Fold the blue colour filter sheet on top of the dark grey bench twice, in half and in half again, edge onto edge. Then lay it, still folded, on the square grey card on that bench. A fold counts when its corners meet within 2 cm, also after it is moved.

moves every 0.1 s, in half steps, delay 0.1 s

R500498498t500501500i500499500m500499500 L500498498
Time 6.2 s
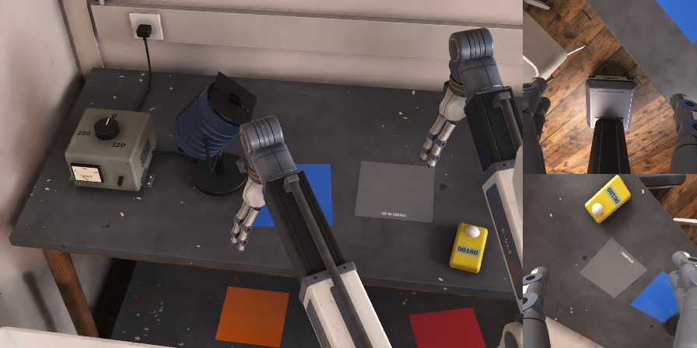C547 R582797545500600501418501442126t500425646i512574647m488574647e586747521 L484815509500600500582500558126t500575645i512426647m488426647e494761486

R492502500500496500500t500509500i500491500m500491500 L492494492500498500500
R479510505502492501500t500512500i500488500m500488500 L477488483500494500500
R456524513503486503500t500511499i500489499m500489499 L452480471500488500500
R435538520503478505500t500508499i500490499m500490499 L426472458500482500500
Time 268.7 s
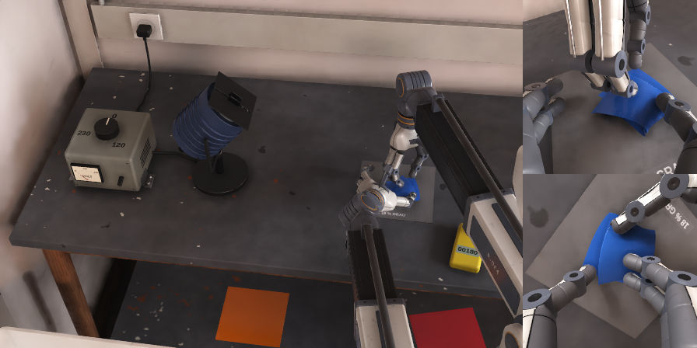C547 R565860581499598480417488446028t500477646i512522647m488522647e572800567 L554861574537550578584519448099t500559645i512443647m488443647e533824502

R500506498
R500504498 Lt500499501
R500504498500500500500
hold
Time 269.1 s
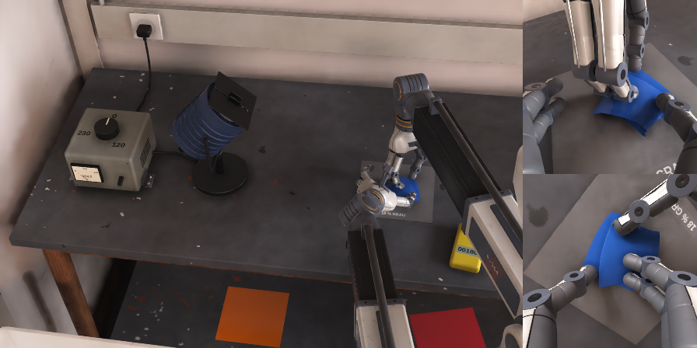C547 R565861581500598482417489445027t500477645i512522647m488522647e571801567 L554861574537550578584519449099t500559645i512443647m488443647e533824502

hold
R500502498t500501500i500498499m500498499
R502502500499500502500t500505499i500495499m500495499
Rt500512496i500490497m500490497
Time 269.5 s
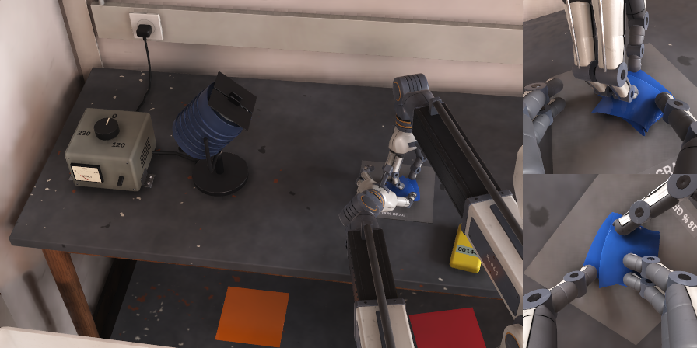C547 R566861581500598482417490445026t500478645i512521646m488521646e571801567 L554861574537550578584519448099t500559646i512443647m488443647e533824502

R502502500497500503500t500513496i500490497m500490497
R502500500t500515494i500487496m500488496
R504498501499502502500t500513495i500488496m500488496
R504496501t500492505i500505503m500505503
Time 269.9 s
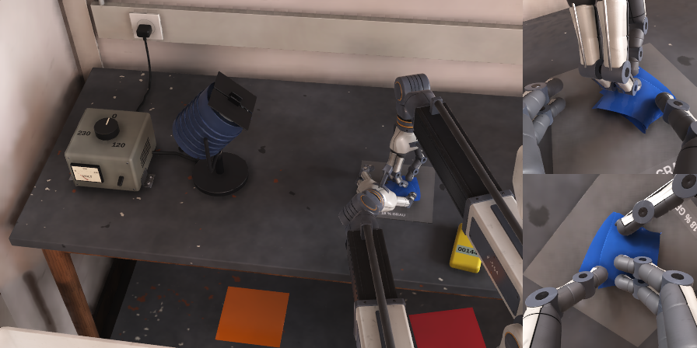C547 R566862581499598480417488445000t500494640i512509643m488509643e573801568 L554861574537550578584518448099t500559646i512443647m488443647e533824502

R504496501499500502500t500493505i500505503m500505503
Rt500490506i500508504m500507504
R502498500m500504503 Lt500500499
Rt500494502i500502501m500502501
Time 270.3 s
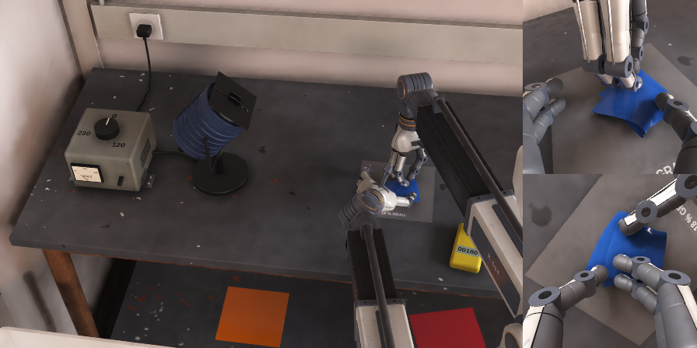C547 R567862582497598479417486446007t500489644i512513646m488513646e574801569 L554861574537550578584518448099t500559646i512443647m488443647e533824502

Rt500493502
R502500500t500493502
Rt500492503
Lt500500501
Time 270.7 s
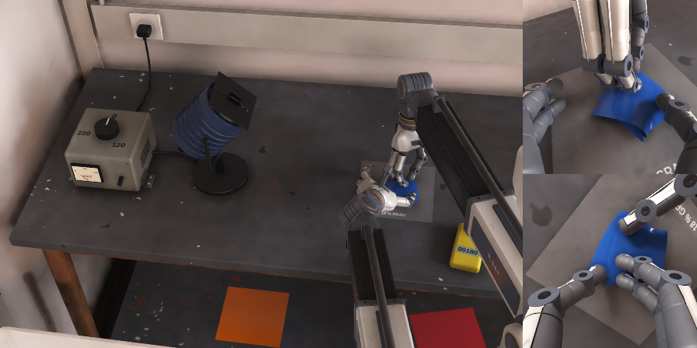C547 R567862582497598479417486445010t500487644i512514647m488514646e574801569 L554861574537550578584519449099t500559645i512443647m488443647e533824502

Rt500492503
hold
Rt500492503
R504500499t500491503
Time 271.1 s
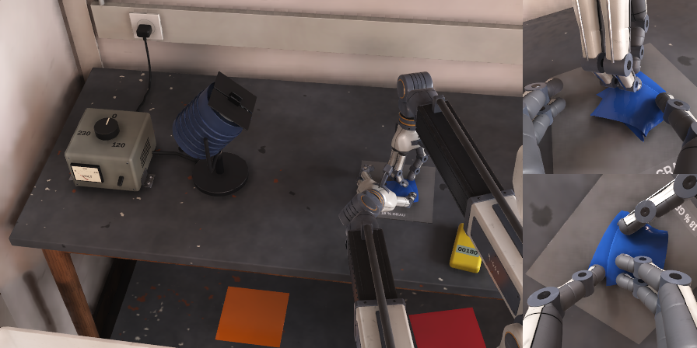C547 R566861582497598479417486445011t500486645i512514647m488514646e574801569 L554861574537550578584519449099t500559646i512443647m488443647e533824502

R504498499 L500500500
R502494500500500502500 L500502500
R502490500t500492502i500501500m500501500 L500504500
R502488500
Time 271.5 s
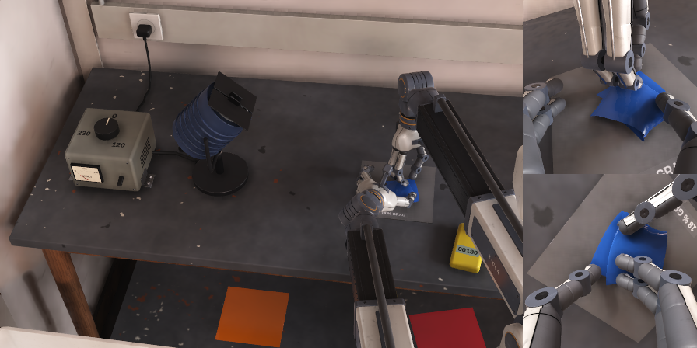C547 R567860582497598480417486445018t500479647i512514647m488514646e574800569 L554861574537550578584518448099t500559646i512443647m488443647e533824502

R500484498502502501500t500500499i500502500m500502500 L500506500
R500484498505502503500t500504498
R499484496505500503500i500502500m500502500 L501508498t500499500
R497484497505500503500
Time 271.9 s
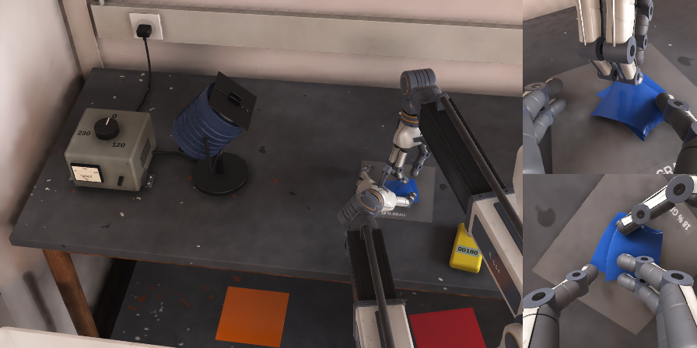C547 R567858582495598482417486446019t500480646i512516647m488516646e575798567 L554861574538550578584517448099t500559646i512443647m488443647e533824502

R497484497505500503500i500502500m500502500 L500508500
R498486499
R500490498502502501500 L500506500
R500492498502502501500 L500502500
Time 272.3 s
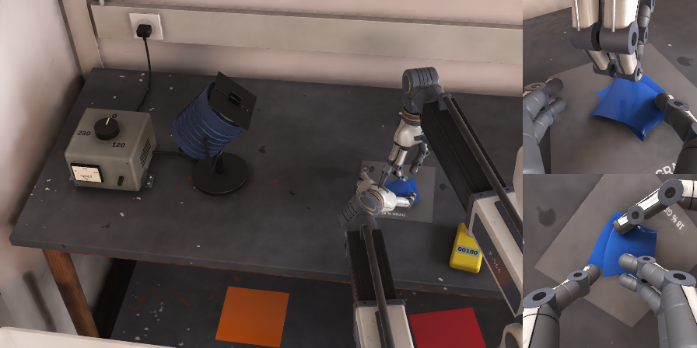C547 R566855581494599484417486446020t500481646i512518647m488518646e575795566 L554861574538550578584517448098t500559645i512443647m488443647e533825502

R500494498503500503500 L500498500t500501500
R500492498505500503500 L498488499
R501490498507500502500t500499500 L497476497
R501488496509496504500 L490466492
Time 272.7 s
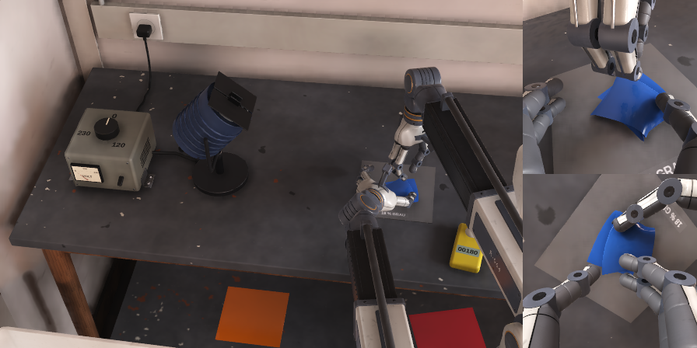C547 R566854581492599488417486445020t500481646i512518647m488518646e576794563 L554860574537550578584518448099t500559645i512443647m488443647e533823502

R501488494511494503500i500501500m500501500 L481468488
R501490494511492503500 L470476489
R499492494509488502500t500499500i500502500m500502500 L465484490
R499494494506486501500i500501500m500501500 L462488495
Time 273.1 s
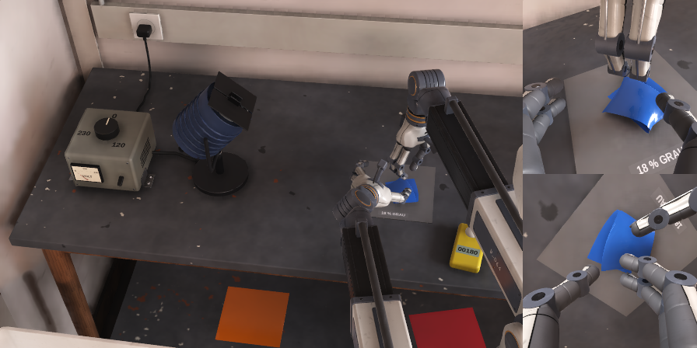C547 R566853581490599494421488440022t500480646i512519647m488519646e578793559 L548855573537550578584519448099t500559645i512443647m488443647e529819500

R501494494504484501500t500498500i500502500m500502500 L461492499
R501496494504480501500 L460494504
R502498493504476501500t500497500i500503500m500503500 L462498505
R500500492506474499500 L465498509
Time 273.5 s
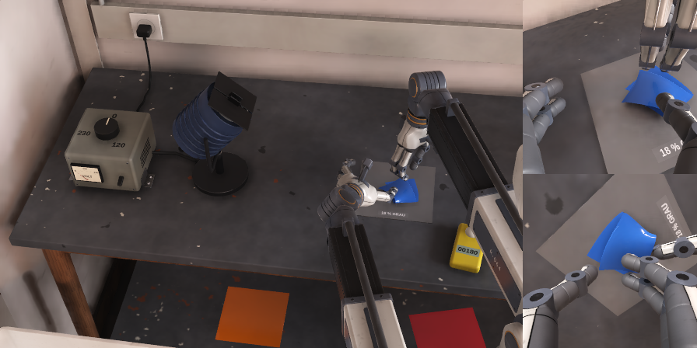C547 R566853580490599496430490429026t500478646i512521647m488521646e578793557 L540854573537550578584519449099t500559645i512443647m488443647e522818501

R501500489506472499500t500496500i500504500m500504500 L470500512
R501500487506468499500 L476500512
R503500489504468499500t500497500i500504500m500504500 L480500511
R503502489504468499500t500497500i500504500m500504500 L486500510
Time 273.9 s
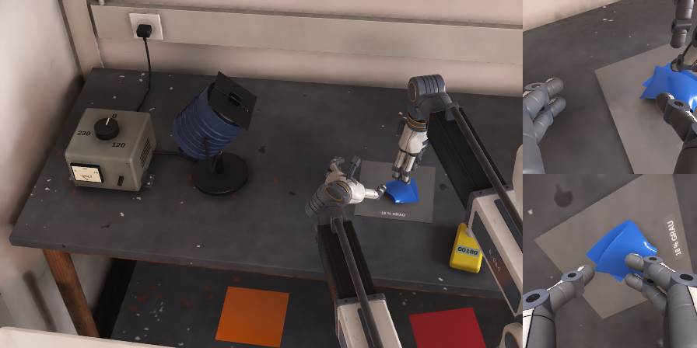C547 R567853578492600497447493415034t500474646i512525647m488525647e577793555 L535855576537550578584519449099t500559645i512443647m488443647e517819504

R503502489504470501500t500497500 L488500509
R503502489504470501500t500496500i500504500m500504500 L492500508
R506502490504472501500t500496500 L493500506
R504502493502478500500 L495498505
